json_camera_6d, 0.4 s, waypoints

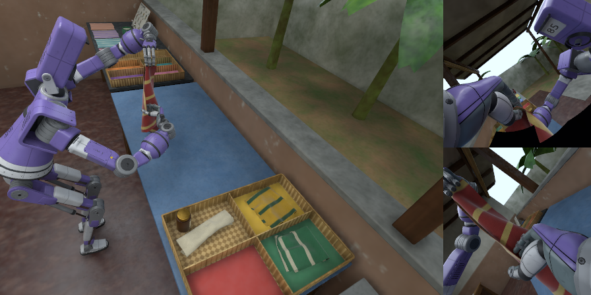R -424 -219 1367, -94 -30 15, 32 -60 73, 31, tips 15 24 125, 21 70 126, 4 70 125, -12 71 122. L -382 -433 1265, 2 99 14, -22 -14 97, 0, tips 15 -43 122, 21 -57 125, 4 -55 124, -13 -51 122. Base. Camera 1025, 11 -74 -66
{"right": {"position": [-0.424, -0.219, 1.367], "rotation": [0.129, -0.737, -0.664, 0.316, -0.604, 0.732], "gripper": 0.031, "thumb": [0.015, 0.024, 0.125], "index": [0.021, 0.070, 0.126], "middle": [0.004, 0.070, 0.125], "ring": [-0.012, 0.071, 0.122]}, "left": {"position": [-0.382, -0.433, 1.265], "rotation": [-0.975, 0.049, -0.217, -0.222, -0.137, 0.965], "gripper": 0.000, "thumb": [0.015, -0.043, 0.122], "index": [0.021, -0.057, 0.125], "middle": [0.004, -0.055, 0.124], "ring": [-0.013, -0.051, 0.122]}, "base": [0.000, 0.000, 0.000]}

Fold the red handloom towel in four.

{"right": {"position": [-0.435, -0.228, 1.378], "rotation": [0.189, -0.697, -0.691, 0.513, -0.530, 0.675], "gripper": 0.036, "thumb": [0.015, 0.020, 0.125], "index": [0.021, 0.073, 0.126], "middle": [0.004, 0.073, 0.125], "ring": [-0.012, 0.073, 0.122]}, "left": {"position": [-0.382, -0.433, 1.265], "rotation": [-0.975, 0.049, -0.217, -0.222, -0.137, 0.965], "gripper": 0.000, "thumb": [0.017, -0.054, 0.118], "index": [0.020, -0.047, 0.122], "middle": [0.004, -0.052, 0.123], "ring": [-0.013, -0.051, 0.122]}, "base": [0.000, 0.000, 0.000]}
